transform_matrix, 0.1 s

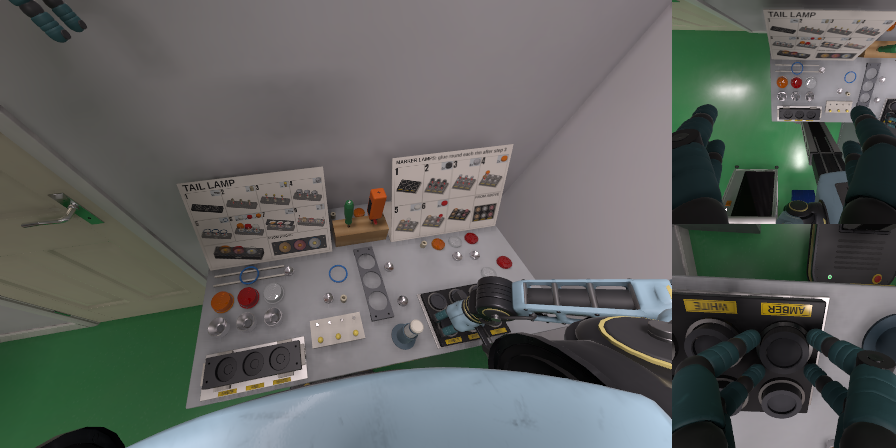R 206 -353 43, 0 0 -100, -5 100 0, 39, tips 18 -28 131, 19 27 131, -19 27 131, -19 -26 131. L 490 284 646, 0 0 -100, 0 -100 0, 112, tips 19 66 131, 19 -66 131, -19 -66 131, -19 66 131. Base. Head -10 54. Camera 125 -15 713, 58 -11 -81, -18 -98 0
right matrix: -0.999 -0.050 -0.004 0.206 -0.050 0.999 0.001 -0.353 0.003 0.002 -1.000 0.043; gripper: 0.039; thumb: 0.018 -0.028 0.131; index: 0.019 0.027 0.131; middle: -0.019 0.027 0.131; ring: -0.019 -0.026 0.131
left matrix: 1.000 0.000 -0.002 0.490 0.000 -1.000 0.000 0.284 -0.002 0.000 -1.000 0.646; gripper: 0.112; thumb: 0.019 0.066 0.131; index: 0.019 -0.066 0.131; middle: -0.019 -0.066 0.131; ring: -0.019 0.066 0.131
base: 0.000 0.000 0.000
head: -0.183 0.942

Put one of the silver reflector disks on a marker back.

right matrix: -0.980 -0.198 -0.005 0.216 -0.198 0.980 0.002 -0.352 0.004 0.003 -1.000 0.061; gripper: 0.042; thumb: 0.018 -0.029 0.131; index: 0.019 0.029 0.131; middle: -0.019 0.029 0.131; ring: -0.019 -0.029 0.131
left matrix: 1.000 0.000 -0.001 0.489 0.000 -1.000 0.000 0.284 -0.001 0.000 -1.000 0.646
